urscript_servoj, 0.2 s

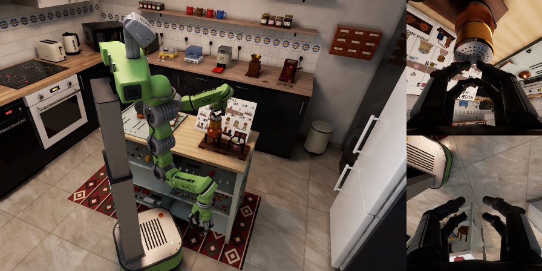R joints 71 -2 -5 124 106 157 103, 150 -499 71, -9 -4 -100, 43 -90 0, 31, tips 18 -24 147, 18 23 146, -18 24 147, -18 -24 146. L joints -21 8 72 31 86 148 116, 559 139 259, 10 51 -85, -98 20 0, 7, tips 19 10 146, 18 -13 146, -18 -5 145, -18 5 145. Torso joints 810. Base. Camera -207 -1132 1109, 39 72 -58, 90 -44 6
servoj([1.2320, -0.0314, -0.0911, 2.1656, 1.8452, 2.7341, 1.8035]) # right
rq_move(192) # right
set_thumb([0.018, -0.024, 0.147]) # right
set_index([0.018, 0.023, 0.146]) # right
set_middle([-0.018, 0.024, 0.147]) # right
set_ring([-0.018, -0.024, 0.146]) # right
servoj([-0.3645, 0.1381, 1.2527, 0.5449, 1.5068, 2.5877, 2.0231]) # left
rq_move(241) # left
set_thumb([0.019, 0.010, 0.146]) # left
set_index([0.018, -0.013, 0.146]) # left
set_middle([-0.018, -0.005, 0.145]) # left
set_ring([-0.018, 0.005, 0.145]) # left
set_torso([0.810])
set_base([0.000, 0.000, 0.0000])

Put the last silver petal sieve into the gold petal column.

rq_move(193) # right
set_thumb([0.018, -0.023, 0.147]) # right
servoj([-0.3587, 0.1310, 1.2490, 0.5558, 1.5131, 2.5805, 2.0242]) # left
rq_move(255) # left
set_thumb([0.019, -0.005, 0.139]) # left
set_index([0.018, 0.006, 0.138]) # left
set_middle([-0.018, 0.012, 0.136]) # left
set_ring([-0.018, -0.012, 0.136]) # left
